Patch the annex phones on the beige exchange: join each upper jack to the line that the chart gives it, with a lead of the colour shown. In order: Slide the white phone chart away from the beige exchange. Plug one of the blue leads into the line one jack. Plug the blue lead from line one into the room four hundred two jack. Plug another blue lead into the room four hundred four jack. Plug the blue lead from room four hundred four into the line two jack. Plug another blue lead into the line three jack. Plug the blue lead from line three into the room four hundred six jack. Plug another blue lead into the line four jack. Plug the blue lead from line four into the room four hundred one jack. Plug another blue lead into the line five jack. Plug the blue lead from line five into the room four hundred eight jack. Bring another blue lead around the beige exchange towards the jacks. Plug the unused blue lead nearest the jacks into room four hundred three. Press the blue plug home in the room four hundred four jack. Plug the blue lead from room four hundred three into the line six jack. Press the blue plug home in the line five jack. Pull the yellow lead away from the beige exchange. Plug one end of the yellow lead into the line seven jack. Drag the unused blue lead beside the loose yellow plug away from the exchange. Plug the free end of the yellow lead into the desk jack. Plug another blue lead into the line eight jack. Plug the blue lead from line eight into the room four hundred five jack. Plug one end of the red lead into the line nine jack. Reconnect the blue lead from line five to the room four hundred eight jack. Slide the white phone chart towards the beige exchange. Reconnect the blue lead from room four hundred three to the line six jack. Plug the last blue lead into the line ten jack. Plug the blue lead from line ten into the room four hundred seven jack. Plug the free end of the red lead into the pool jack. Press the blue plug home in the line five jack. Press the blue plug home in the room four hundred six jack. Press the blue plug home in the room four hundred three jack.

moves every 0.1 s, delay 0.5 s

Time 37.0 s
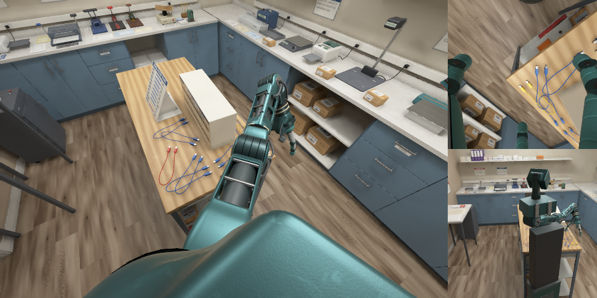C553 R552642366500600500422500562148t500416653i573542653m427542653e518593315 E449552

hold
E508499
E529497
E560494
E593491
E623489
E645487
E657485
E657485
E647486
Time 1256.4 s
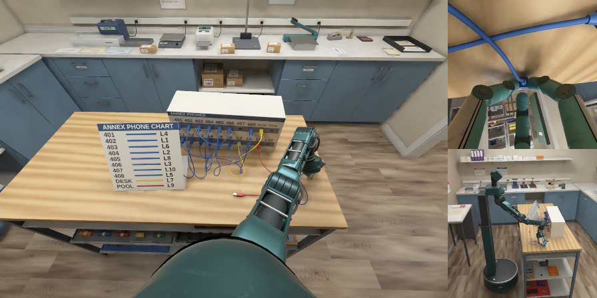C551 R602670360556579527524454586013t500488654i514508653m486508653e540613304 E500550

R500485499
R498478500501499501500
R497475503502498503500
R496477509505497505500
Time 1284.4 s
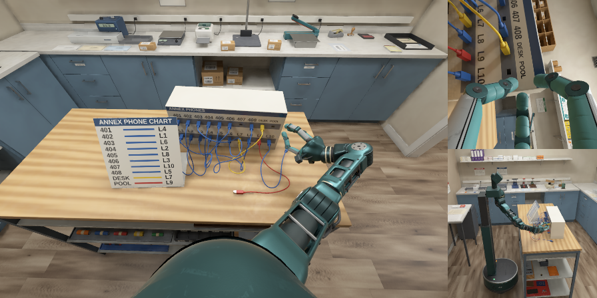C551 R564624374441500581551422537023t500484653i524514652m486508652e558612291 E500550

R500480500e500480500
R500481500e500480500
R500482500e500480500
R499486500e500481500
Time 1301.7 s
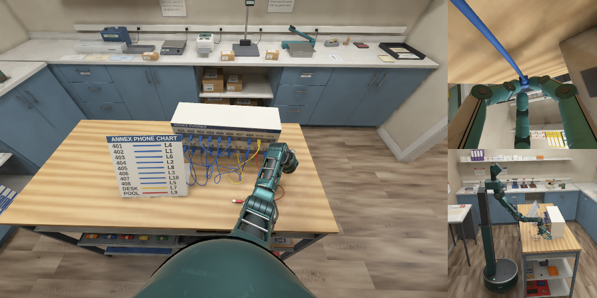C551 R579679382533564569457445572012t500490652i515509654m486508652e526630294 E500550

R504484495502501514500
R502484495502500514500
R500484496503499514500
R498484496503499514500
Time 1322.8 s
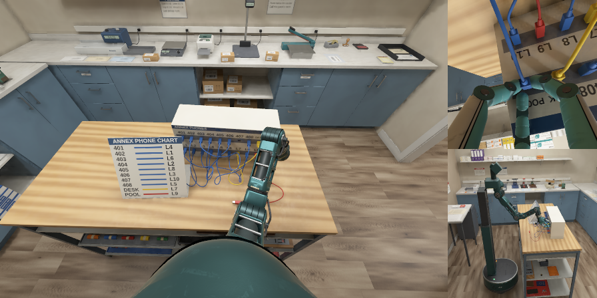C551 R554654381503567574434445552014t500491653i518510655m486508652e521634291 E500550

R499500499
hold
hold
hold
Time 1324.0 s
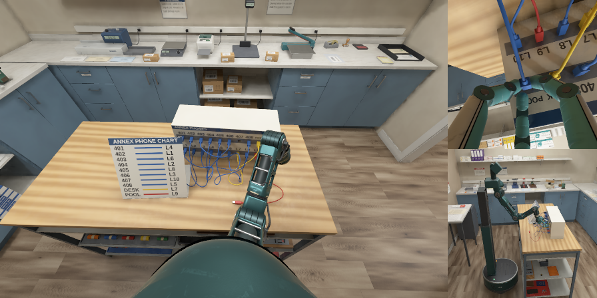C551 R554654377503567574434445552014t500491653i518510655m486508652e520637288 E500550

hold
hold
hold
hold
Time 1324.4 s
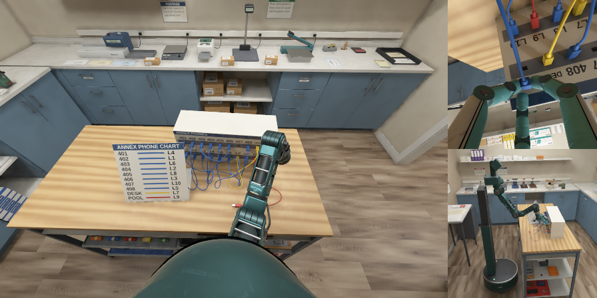C551 R554654377503567574434445552014t500491653i518510655m486508652e520637289 E500550

hold
hold
hold
hold
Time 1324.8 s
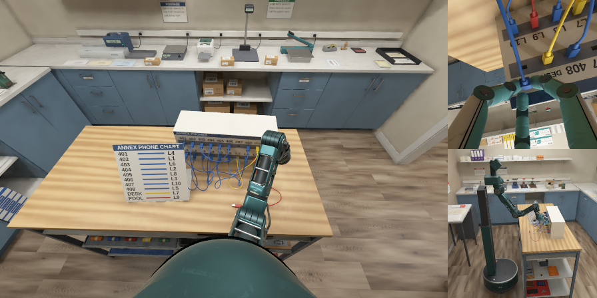C551 R554654377503567574434445552014t500491653i518510655m486508652e520637288 E500550

R495500498
R489500495500501499500
R482500494
R478500494
R474501497
R473501499
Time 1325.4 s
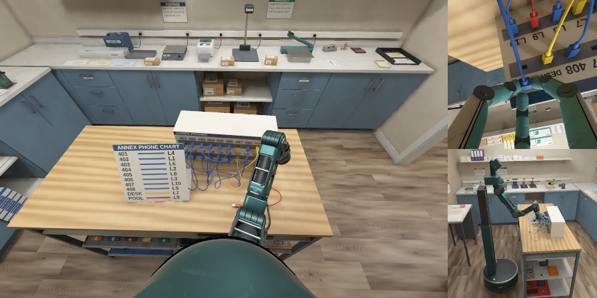C551 R554654377503567574434445552014t500491653i518510655m486508652e520637289 E500550

R474500501
R474500501
R475500502
R475501502500499500500
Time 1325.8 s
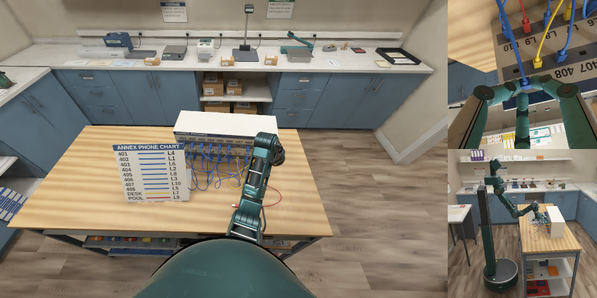C551 R548654375505567574434446553014t500491653i518510655m486508652e516639287 E500550

R475502503
R475503503
R476507505
R479511507
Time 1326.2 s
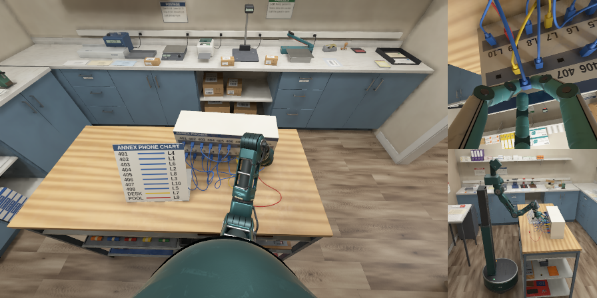C551 R537654374505567574434446553014t500491653i518510655m486508652e511640285 E500550

R486517508
R492520508
R497517506
R500511504
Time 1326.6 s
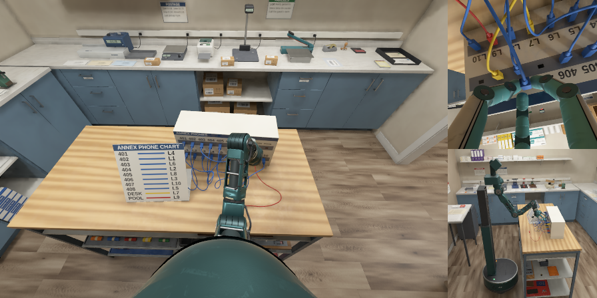C551 R526655376505567574434446552014t500491653i518510655m486508652e507641285 E500550

R501505502
hold
hold
hold
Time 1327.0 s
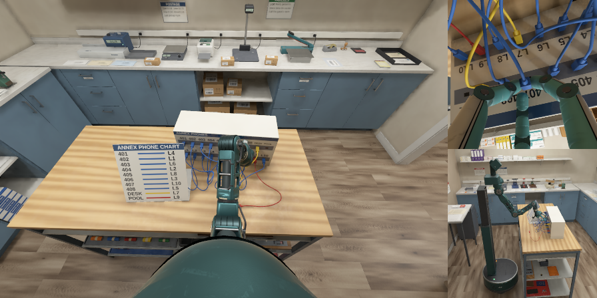C551 R520661378505567574434446552014t500491653i518510655m486508652e504641285 E500550

hold
hold
R500500501499500500500
R500500503498499500500
R500499505498498501500
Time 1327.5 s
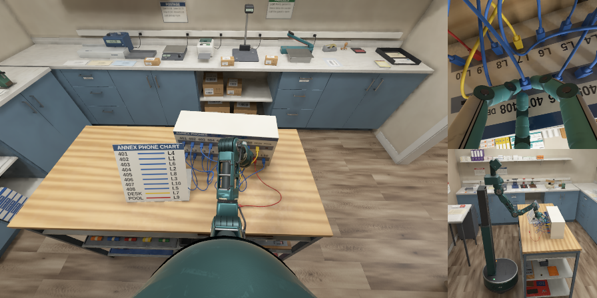C551 R520664380504567574434446552014t500491653i518510655m486508652e504641285 E500550

R500500505497497501500
R500500504
R500499503498498500500
R500500501499499500500
hold
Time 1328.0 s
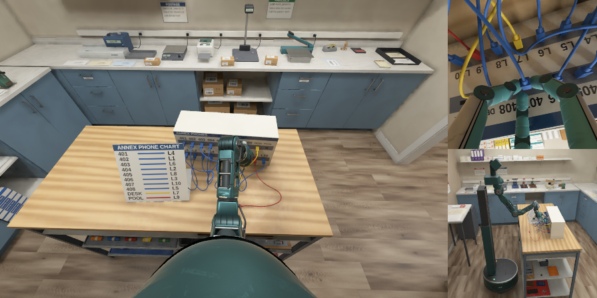C551 R520664380504568573434447553014t500491653i518510655m486508652e504640286 E500550

hold
hold
hold
hold
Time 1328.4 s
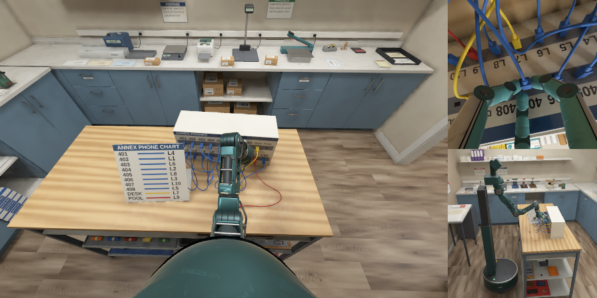C551 R520664382501570571432448552014t500491653i518510655m486508652e504639288 E500550

R500499501
R500499502
R500500503
R500500504
R500500505
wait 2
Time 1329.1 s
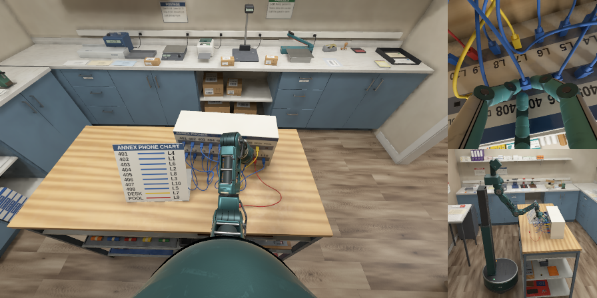C551 R520664382501570571432448552014t500491653i518510655m486508652e504639289 E500550

hold
hold
hold
R500500502
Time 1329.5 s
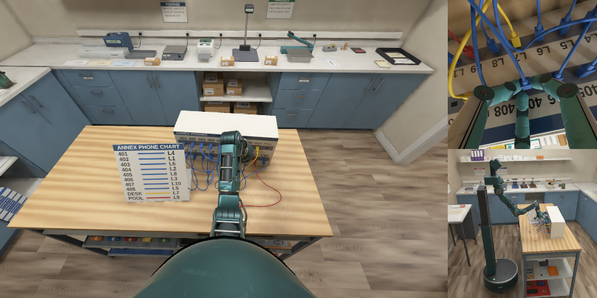C551 R520664384501570571432448552014t500491653i518510655m486508652e505638290 E500550

R500500503
R501500504
R501500504
R500500504
hold
R500500502
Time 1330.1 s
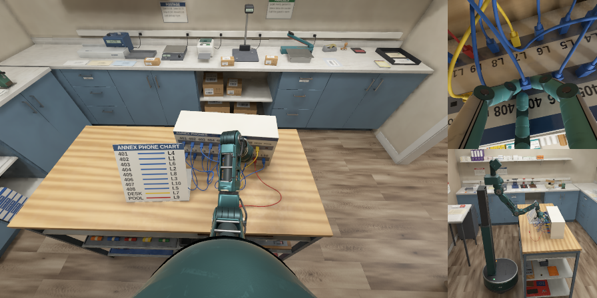C551 R520664384501570571432448552014t500491653i518510655m486508652e504638290 E500550

hold
hold
hold
hold
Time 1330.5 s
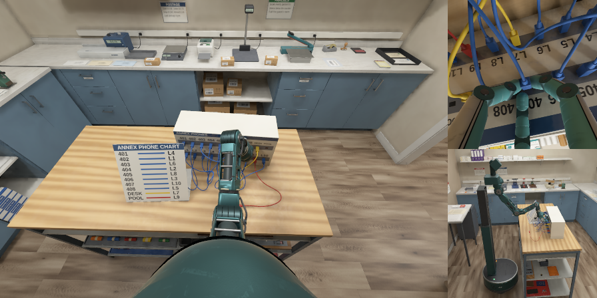C551 R520664385501570571432448552014t500491653i518510655m486508652e505637291 E500550

hold
Rt500487499i506503500
Rt500489498i509505500
R500500501t500489497i511507500
Rt500497500i504502501
Rt500502502i497498500m498501501
Rt500504502m497502501
Ri496498500m496502502
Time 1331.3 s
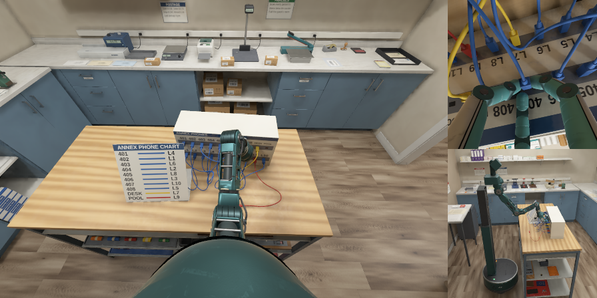C551 R520664385501570571432448552016t500488653i518510655m486508652e505637291 E500550

Ri498499500m496503501
hold
Rm496502501
hold
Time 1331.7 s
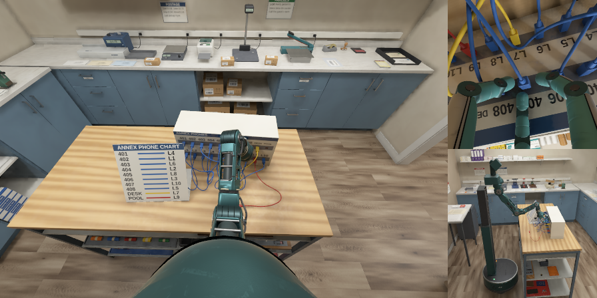C551 R520664385501570571432448552027t500479652i525515655m487507652e505637291 E500550

hold
R500500497m497502502
R499500493501499500500
R498502490502498500500m499501501
R498503490502497500500t500501500i501500499m502499499
R497502493502497500500i501501498
R497501496502497500500t500501500m502499499
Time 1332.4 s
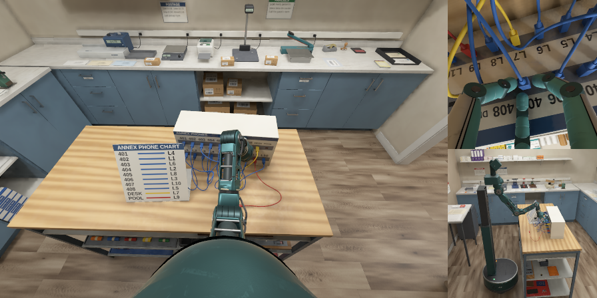C551 R520664385501570571432448552023t500482653i522513655m486508652e505637291 E500550

R498501498502498500500t500501500i502501499
hold
hold
hold
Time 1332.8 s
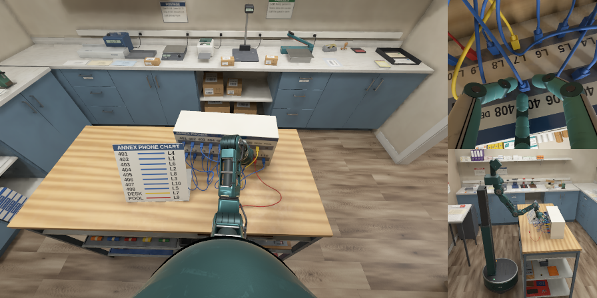C551 R519664381499568573431447549024t500483653i522513654m484509654e505640287 E500550

Rt500508500i490494501
Ri488493499
Ri487492497
Ri485491494
Rt500502499i485491493
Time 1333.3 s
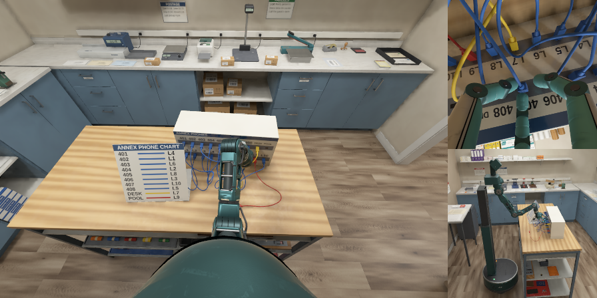C551 R518665380497567574430446546024t500484653i524514653m485508653e505641284 E500550

Rt500504498i484491491
Rt500506497i483490489
Rt500508496
Rt500510495
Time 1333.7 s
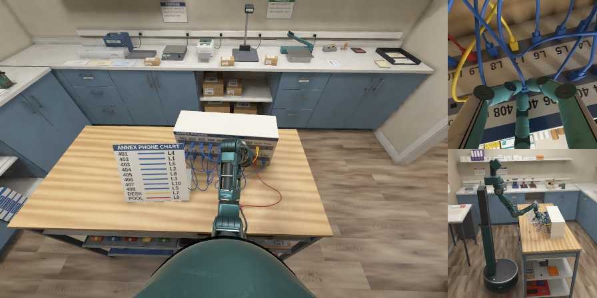C551 R518665380497567574430446546010t500491653i512507652m485508653e504641284 E500550

Rt500511494
Rt500513493
hold
R500500501
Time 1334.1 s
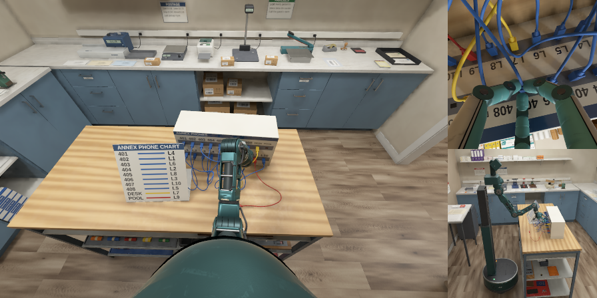C551 R518665380497567574430446546008t500490653i509505651m485508653e505641284 E500550

R501500503
R501500505
R502499508
R502499510
R502500510t500503499
R502500511t500504499
R502500510t500506498
R502499509t500509497
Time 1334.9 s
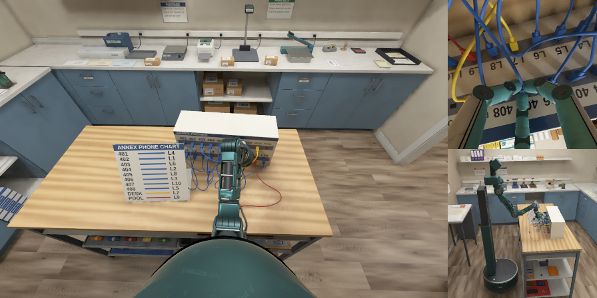C551 R518665381497567574430446546008t500490653i509505651m485508653e505641285 E500550

Rt500511495
Rt500513493
R502500509
hold
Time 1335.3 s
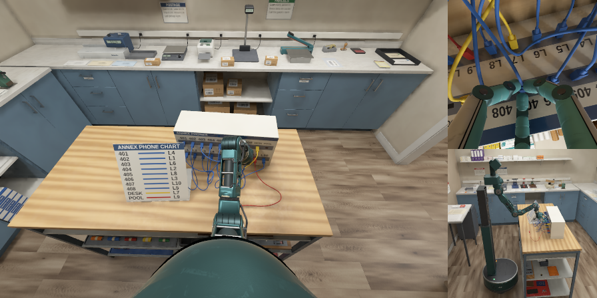C551 R519665383497567574430446546009t500489654i509505651m485508653e505640287 E500550

hold
R502500506
R501500504
R501500501
R501500500
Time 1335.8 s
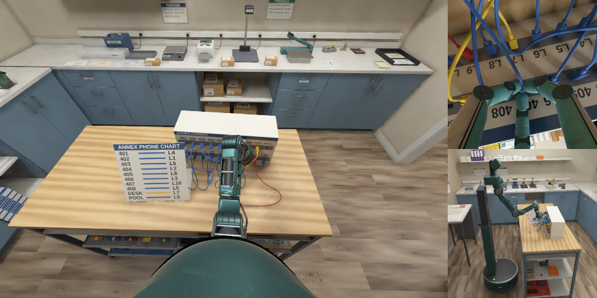C551 R519665384497568574430446546009t500490653i509505651m485508653e505640288 E500550

R500500500
hold
hold
R501500500t500487499i509505499
Rt500489497
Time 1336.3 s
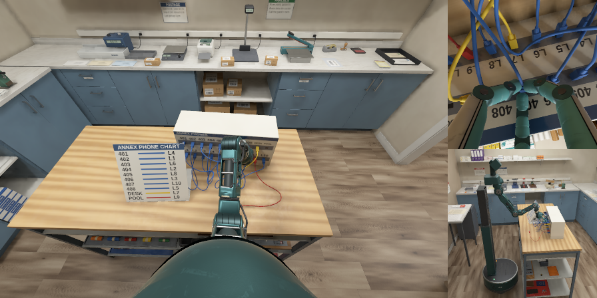C551 R519665382497567574430446546008t500490653i509505651m485508653e505640287 E500550

Rt500489497i509505499
Rt500497500i510506500
Rt500503502i509505502
Rt500505502i505503502
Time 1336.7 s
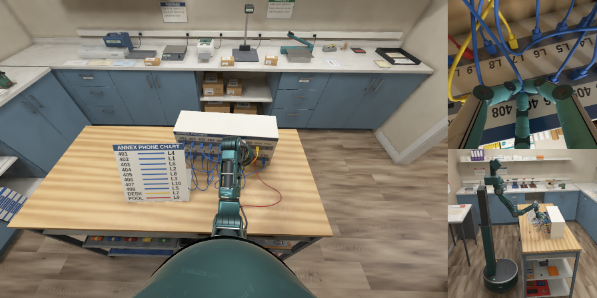C551 R518664382497567574430446546009t500490653i509505651m485508653e505640286 E500550

Ri502501502
Rt500502500
Rt500501500
hold
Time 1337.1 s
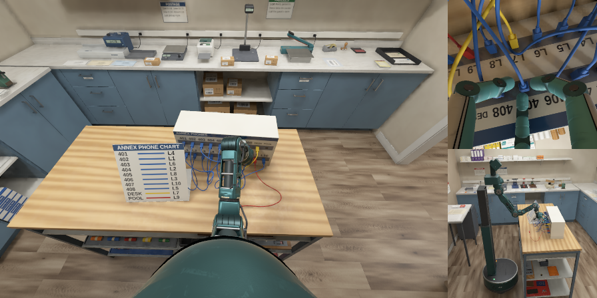C551 R519664382497567575430446546025t500479651i520512650m485508653e505640286 E500550

hold
R500494498
R499488496
R499484495
R499482495
R502480495
R505480495
